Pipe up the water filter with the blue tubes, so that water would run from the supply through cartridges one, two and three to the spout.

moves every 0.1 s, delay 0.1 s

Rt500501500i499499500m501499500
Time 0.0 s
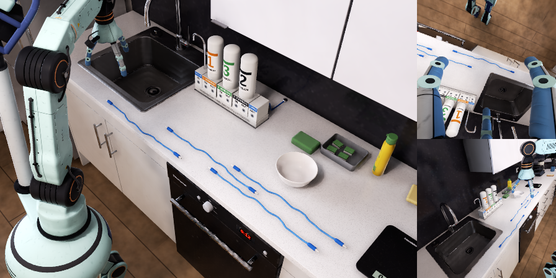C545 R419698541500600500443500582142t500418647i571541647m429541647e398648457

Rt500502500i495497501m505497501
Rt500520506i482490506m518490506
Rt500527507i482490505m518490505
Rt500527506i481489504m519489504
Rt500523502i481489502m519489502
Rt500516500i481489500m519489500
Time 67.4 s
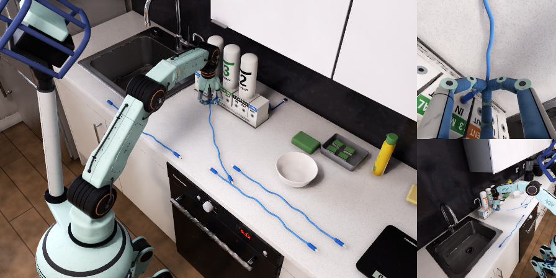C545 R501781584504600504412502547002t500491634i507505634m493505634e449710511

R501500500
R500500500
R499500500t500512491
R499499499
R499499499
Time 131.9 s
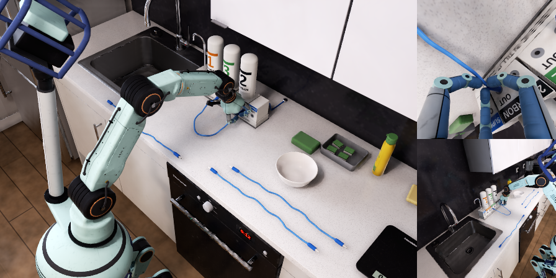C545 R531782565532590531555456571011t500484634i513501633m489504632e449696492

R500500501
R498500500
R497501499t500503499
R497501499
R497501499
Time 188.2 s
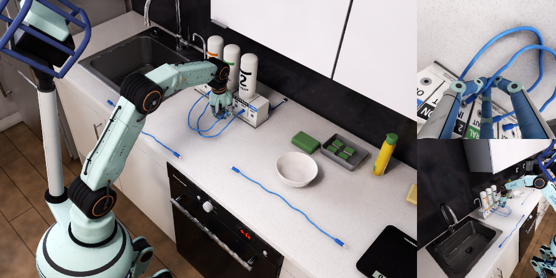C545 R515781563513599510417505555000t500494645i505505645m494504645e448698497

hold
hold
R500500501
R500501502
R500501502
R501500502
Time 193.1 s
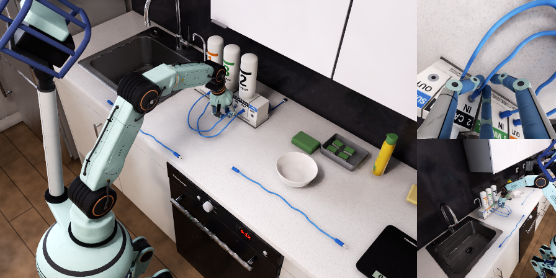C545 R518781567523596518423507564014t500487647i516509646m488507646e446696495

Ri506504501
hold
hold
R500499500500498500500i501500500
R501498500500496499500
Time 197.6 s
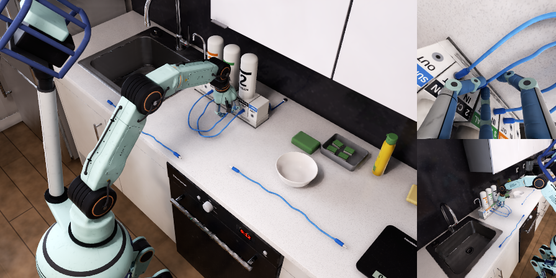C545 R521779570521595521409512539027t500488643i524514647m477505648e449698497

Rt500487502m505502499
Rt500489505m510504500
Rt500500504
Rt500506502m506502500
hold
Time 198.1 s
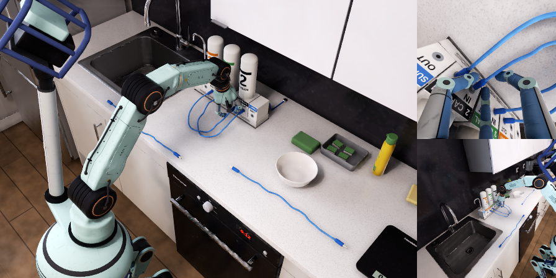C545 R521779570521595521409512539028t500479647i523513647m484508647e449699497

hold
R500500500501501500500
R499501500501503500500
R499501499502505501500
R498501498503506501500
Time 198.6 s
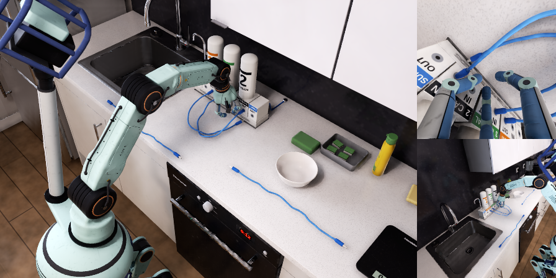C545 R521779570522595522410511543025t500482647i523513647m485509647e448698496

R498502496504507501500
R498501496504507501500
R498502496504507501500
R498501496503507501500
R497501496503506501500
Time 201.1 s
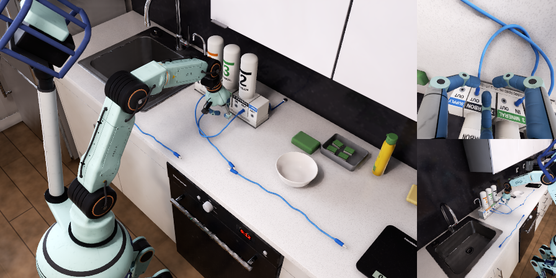C545 R514770553525596510459501591022t500479632i516509632m485509632e439689486

R499501485500517504500t500504498i495497497m504498497
R500501485500517503500t500501501i502501502m497502502
R499501485500516503500t500500501
R499501486500516504500i503502502
R499501486500517504500
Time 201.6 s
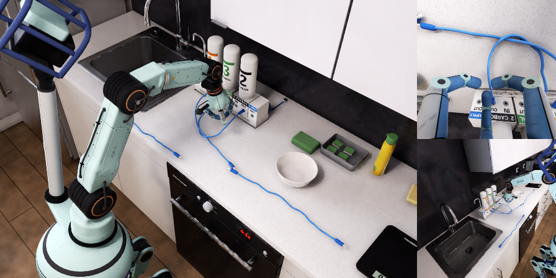C545 R513770545521598504489499599021t500481632i516509633m484509633e439688485

R500502486499517504500
R500502486500516503500
R500503486500516503500
R500502485500517504500
R501502484500517504500
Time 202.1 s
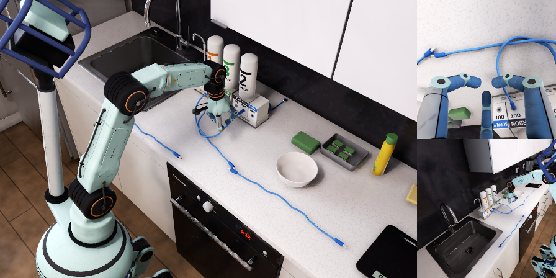C545 R513772537514599498521499598022t500481632i516510633m484509633e440688483

R502503484500516503500
R501503484500516503500
R501503483500517503500
R502505483501517503500
R502508483502516503500
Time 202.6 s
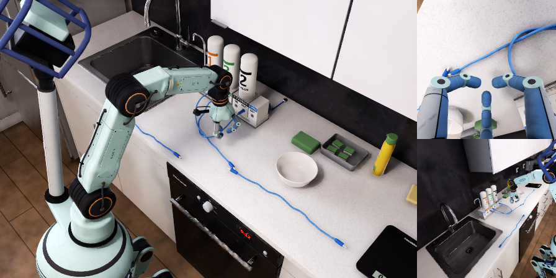C545 R513774528508600496550500587022t500481632i516510633m484509633e441687481

R502512483502517503500
R503515482502517503500
R504517481502516502500
R503516481502515502500
R502514482502513502500
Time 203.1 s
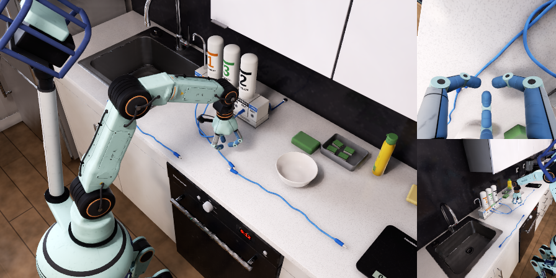C545 R515781518502600499574500567022t500481632i516510633m484509633e443688479

R503512486501511501500
R503509491501508501500
R502505495
R500501499500501500500
R500500500
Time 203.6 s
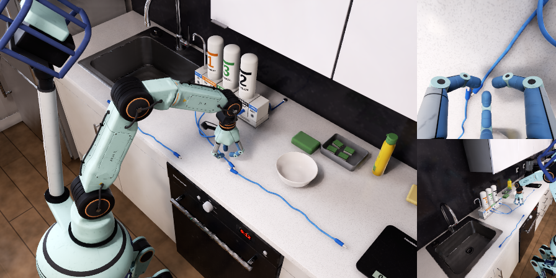C545 R516785513500600500581500558022t500481632i516510633m484509633e444688478

hold
hold
R500502500499500500500
R500504501499500499500
R500506501498501498500
R500508501497501498500
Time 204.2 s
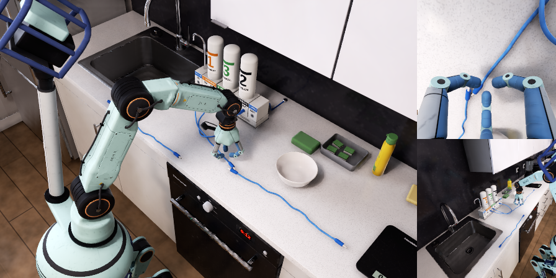C545 R516786514501600499582500558022t500481632i516510633m484509633e444688479

R500510502497501498500
R500511502497502498500
R500509502497502498500
R500508501
R500507500499500499500
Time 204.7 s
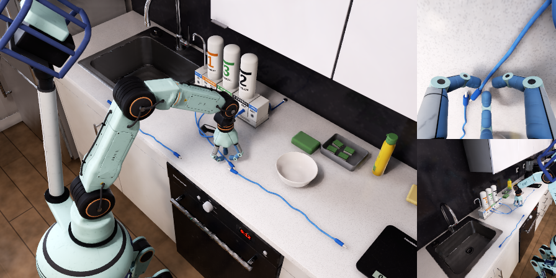C545 R516791514505600493583500555022t500481632i516510633m484509633e446690481

R500505499
hold
R500501500
hold
hold
Rt500505500i496497500m505497500
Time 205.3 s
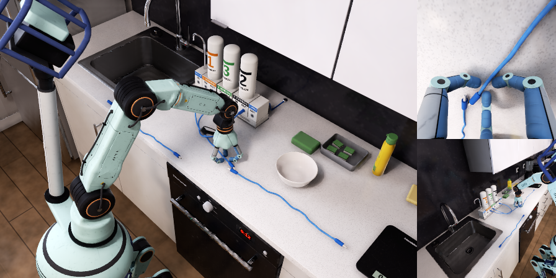C545 R516793514505600492583500556022t500481632i516510633m484509633e446690481

hold
Rt500505500i496497500
Rt500504500i495498500m505497500
Rt500504500i495498500m505497500
Rt500504500i495497500
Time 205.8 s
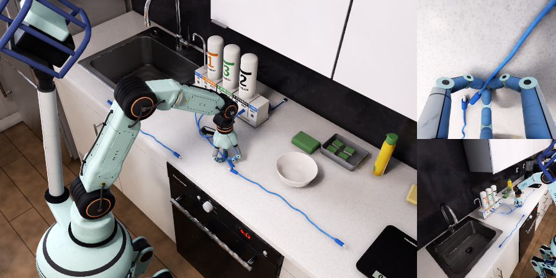C545 R516793514505600493583500556010t500487633i511507633m489506634e446690481

Rt500505499i495497499m506497498
Rt500501499i495496499m502499498
Rt500502498i498498498m503499497
Rt500504497i495497496m506497496
Rt500506496i494496495m507495495
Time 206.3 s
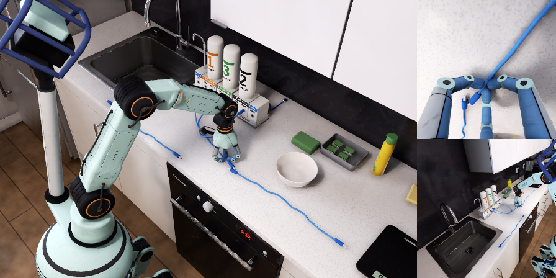C545 R516793514505600493583500556007t500487634i509506634m490506633e446690481

hold
hold
hold
hold
R500497500
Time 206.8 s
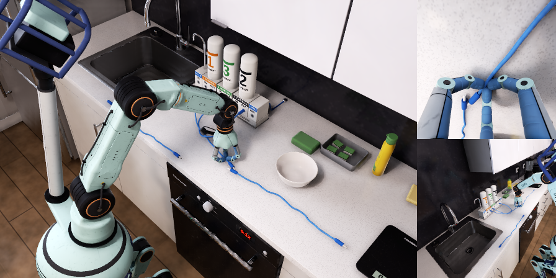C545 R516793514505600493583500556005t500488633i509506634m493505633e446690481

R500494501
R500492502m504497497
R499492503
R499491503
R500491503
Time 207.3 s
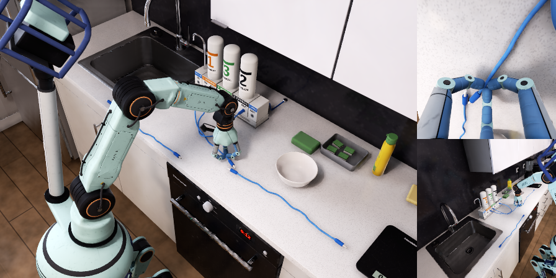C545 R516789515505600493583500556005t500488633i509506634m493505632e445689481

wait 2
R500500500
hold
Rt500506496i493495494m505496495
R498498503500497500500t500510494i489493491m509493492
R497495506500494500500t500512492i486491488m512492489
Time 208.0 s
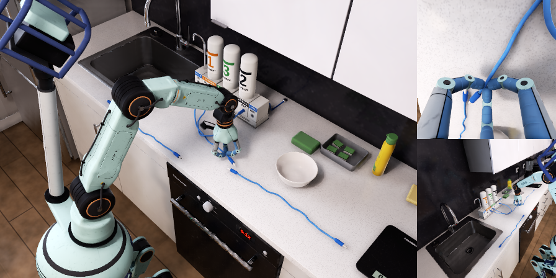C545 R516788516505600493583500556004t500488633i509505633m494505632e444689481

R495492508500491500500
R494491510500488500500
R492490511500486500500i486491488
R492490513500484501500
R493490513499484501500
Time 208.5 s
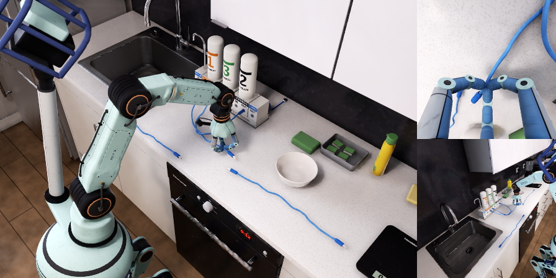C545 R512783521507600494569500572003t500489633i508505633m495505631e441687481

R494491513499484500500
R495492513500483500500
R495494513500483500500
R495495512500484500500
R495496512500484500500
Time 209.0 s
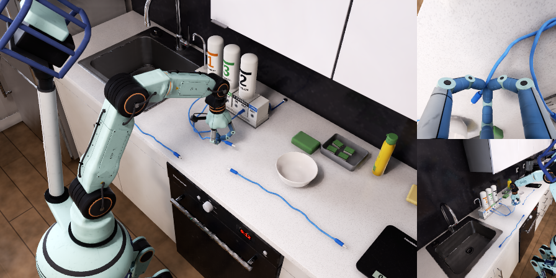C545 R510779528508600495544501590003t500489633i508505633m494505631e439687482

R495497512500484500500
R495497512500484500500
R496496511500484500500
R496496511500484500500
R496497511500483500500
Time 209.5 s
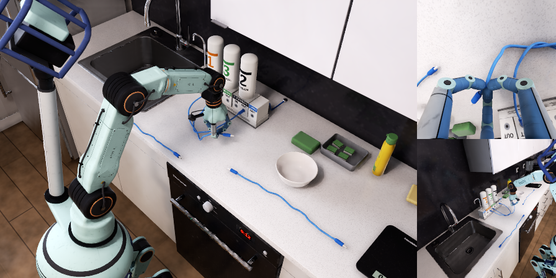C545 R507777534510600497515501599003t500489633i508505633m494505631e438687483

R497498511500483500500
R498498511500484500500
R497498511500484500500
R497498511500484500500
R497498511500484499500
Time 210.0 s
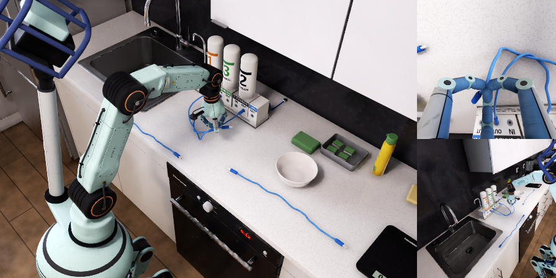C545 R506776541510599500484501599003t500489633i508505633m494505631e439688484

R498499512500484499500
R499500512500484500500
R500501513500483500500
R500501513500483500500
R500501513500484500500
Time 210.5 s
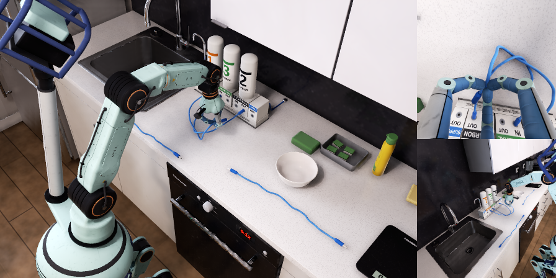C545 R505776547510599503454502589003t500489633i508505633m494505631e440689487

R501501514500484500500
R502502514500484500500
R504502514500484500500
R506502515500484499500
R508503516501484499500
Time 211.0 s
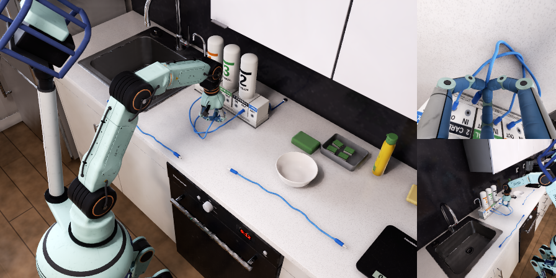C545 R507776555509599506430502571003t500489633i508505633m494505631e443693491

R511506516501487500500
R512509515500491500500
R511509513500494500500
R508508511500496500500
hold
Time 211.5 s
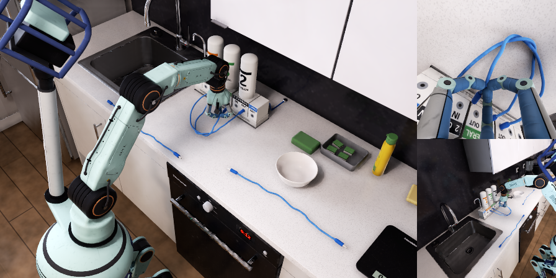C545 R512780563508599507417502556003t500489633i508505633m494505631e449699497

R501502502
R500499500501500499500
hold
hold
hold
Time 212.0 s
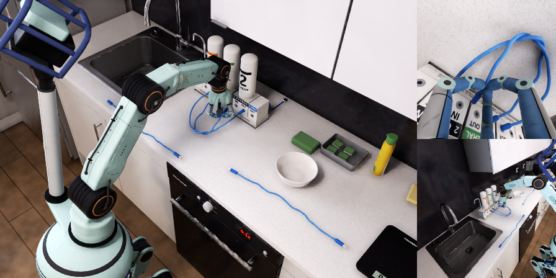C545 R513781564508599508417502555003t500489633i508505633m494505631e449699498

R501501501500501500500
R502500501500503500500
R503500501501504500500
R504500501501505500500
R504500501501506500500
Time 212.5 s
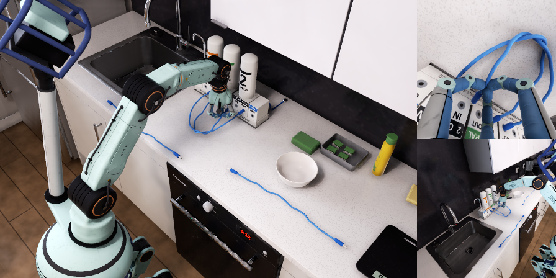C545 R514781564509599508419502559003t500489633i508505633m494505631e449700498

R505500502501506500500
R505500502501506500500
R504500501501506500500
R503500501501504500500
R501500501501503500500
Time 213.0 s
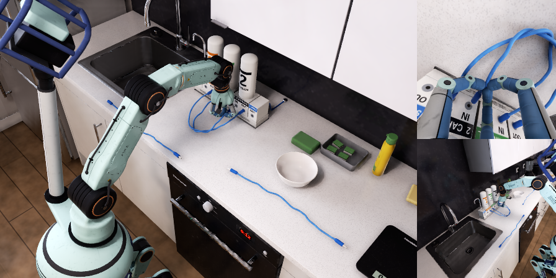C545 R516781565509599509426501568003t500489633i508505633m494505631e450701498

hold
R500500500
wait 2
R501500502
R502500503
R502500503
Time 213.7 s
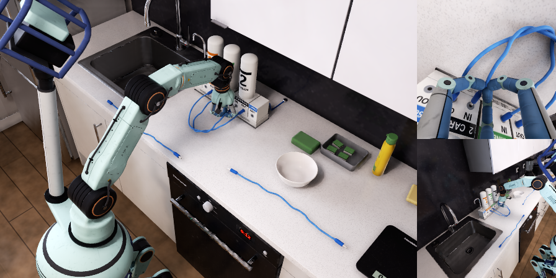C545 R516781565510599510428500569003t500489633i508505633m494505631e451701499

R502500503
R502500503
R502500503
R502500502
R502499502501499499500
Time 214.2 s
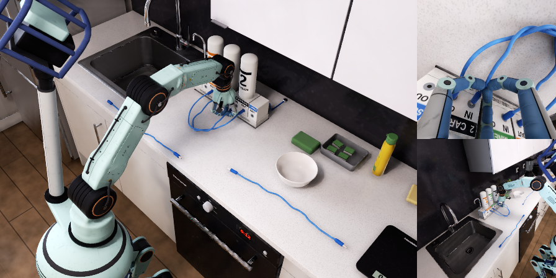C545 R517781567510599510428500569003t500489633i508505633m494505631e452703500

R502500502
R502500503502498498500
R502500504502498498500
R503499503502498498500
hold
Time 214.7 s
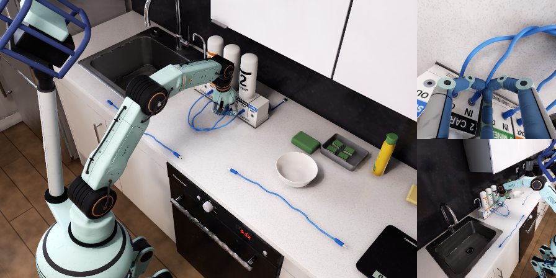C545 R518781568512599512426501567003t500489633i508505633m494505631e451702499

hold
R501500502
hold
hold
R502500502501499499500
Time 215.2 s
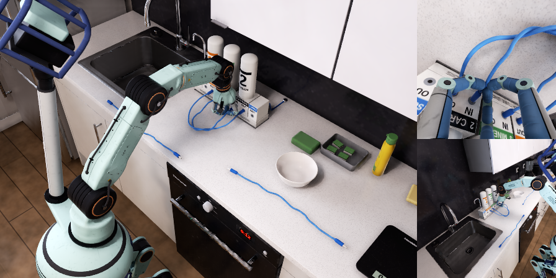C545 R518781568512598513425501567003t500489633i508505633m494505631e451702499

R502500502502499498500
R502500502502498498500
R503500503502498498500
R503500503502498498500
R504500503
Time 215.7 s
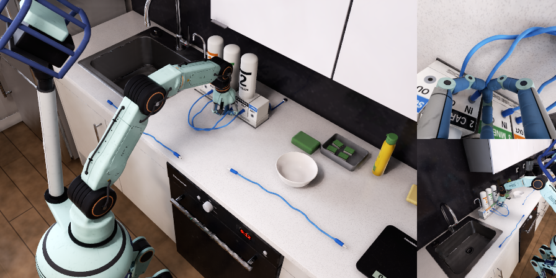C545 R519781568515598516424501565003t500489633i508505633m494505631e450700498

R505501504501499499500
R505501505
R504500505
R504500505
hold
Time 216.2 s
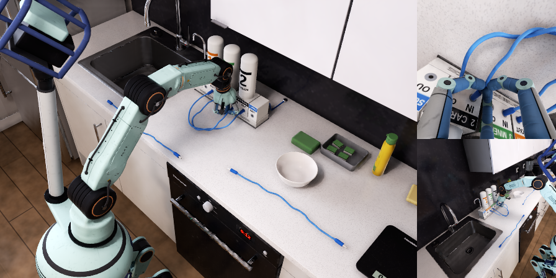C545 R520781569516597517423501564003t500489633i508505633m494505631e450701498

hold
R501500501
R500500500
R499500499
R498500498
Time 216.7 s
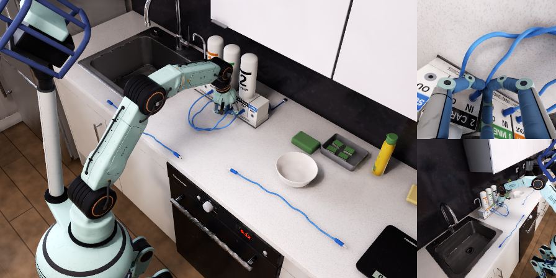C545 R519781569516597517423501564003t500489633i508505633m494505631e450700498

R498500497
R497500497
hold
hold
hold
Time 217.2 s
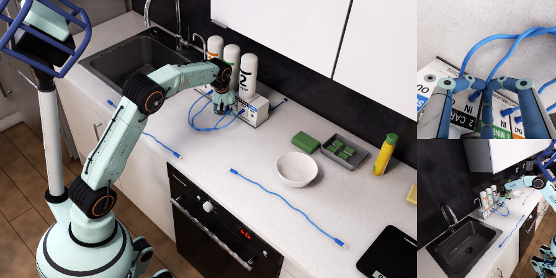C545 R519781568516597518423501564003t500489633i508505633m494505631e449699497

R499500498t500510493i488492490m509493492
R500500499t500503496i496497494m502498496
R500499499t500495498i505502498m493503500
R499497498t500492499i508504499m489505501
R497491496t500492500i510504501m488505502
R494487494t500496501m493503502
R488485492499499501500i503501501m498501501
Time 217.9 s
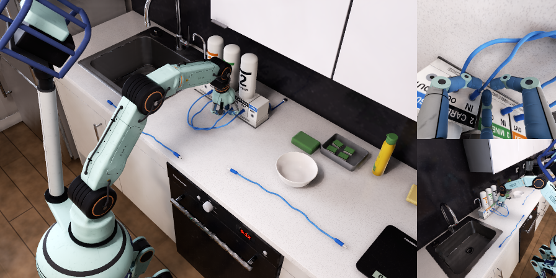C545 R518778567516597518423501564021t500481632i516509632m484509632e448697496

R481484491499497501500
R473486495499496502500i499500500
R466487502499496502500
R460490509498496502500
R455491513498495503500
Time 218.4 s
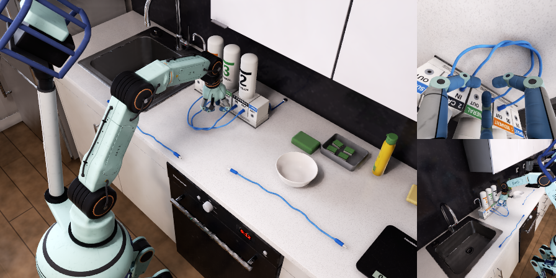C545 R504771566513598517420500559023t500481632i517510632m483510633e439691491

R455494513498495503500
R456497511498495502500
R457499510499496502500
R457499511499496502500
R458499510498496502500
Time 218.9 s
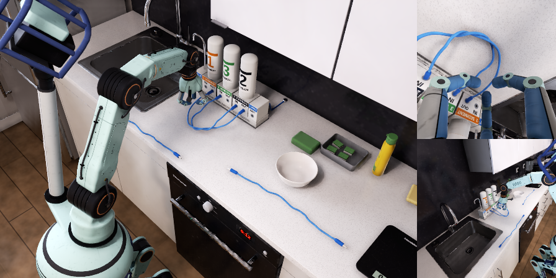C545 R480769572508599515415499552023t500481632i517510632m483510633e432687490

R458499508498496503500
R459501509499496503500
R459503510499496502500
R459504511499496502500
R459504511499496502500
